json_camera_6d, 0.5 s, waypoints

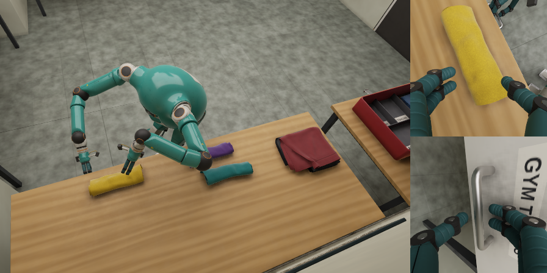R -665 232 1518, 22 96 16, 29 9 -95, 30, tips 0 -24 146, 12 23 147, -12 22 146. L -387 144 1312, -47 61 64, 7 -69 72, 66, tips 0 42 145, 12 -41 147, -12 -41 147. Base. Camera 2130, 8 -55 -83
{"right": {"position": [-0.665, 0.232, 1.518], "rotation": [0.933, -0.252, 0.257, 0.287, 0.089, -0.954], "gripper": 0.030, "thumb": [0.000, -0.024, 0.146], "index": [0.012, 0.023, 0.147], "middle": [-0.012, 0.022, 0.146]}, "left": {"position": [-0.387, 0.144, 1.312], "rotation": [-0.880, -0.385, -0.279, 0.073, -0.690, 0.720], "gripper": 0.066, "thumb": [0.000, 0.042, 0.145], "index": [0.012, -0.041, 0.147], "middle": [-0.012, -0.041, 0.147]}, "base": [0.000, 0.000, 0.000]}

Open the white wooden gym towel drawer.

{"right": {"position": [-0.665, 0.234, 1.519], "rotation": [0.933, -0.251, 0.257, 0.286, 0.089, -0.954], "gripper": 0.018, "thumb": [0.000, -0.018, 0.146], "index": [0.012, 0.016, 0.147], "middle": [-0.012, 0.018, 0.147]}, "left": {"position": [-0.387, 0.145, 1.312], "rotation": [-0.880, -0.385, -0.279, 0.074, -0.690, 0.720], "gripper": 0.066, "thumb": [0.000, 0.043, 0.145], "index": [0.012, -0.041, 0.147], "middle": [-0.012, -0.041, 0.147]}, "base": [0.000, 0.000, 0.000]}
